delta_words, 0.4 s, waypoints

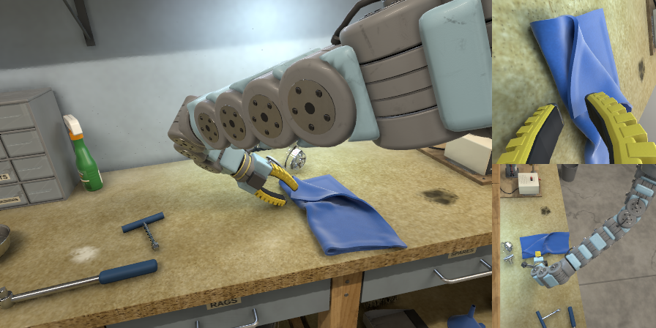R 73 413 672, 76 64 13, 63 -77 12, 29. Base. Camera 444, -4 43 90, 100 8 0

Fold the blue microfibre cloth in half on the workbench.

R right 25 away 6 tipaway 0 close 1 B500500500
